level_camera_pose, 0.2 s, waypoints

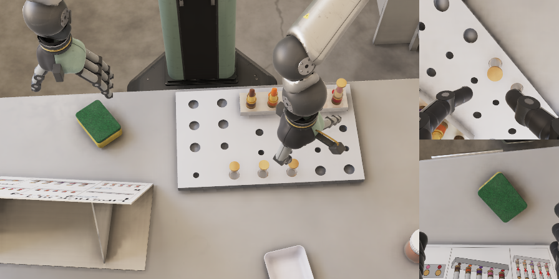R -303 1179 738, 0 100 0, 100 0 3, 126, tips 0 -75 145, 23 74 147, 0 74 147, -23 74 147. L 152 1239 617, 3 100 5, -68 6 -73, 34, tips 0 26 145, 23 -102 129, 0 -25 147, -23 -101 131. Base. Camera 2255, -2 89 46, 100 2 0
R424795435500600500600500503126t500500500i500500500m500500500r500500500 L538810404503600505432506427034t500500500i500500500m500500500r500500500 B500500500

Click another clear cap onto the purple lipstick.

L538816403503600504432505427034i500501501r500498498
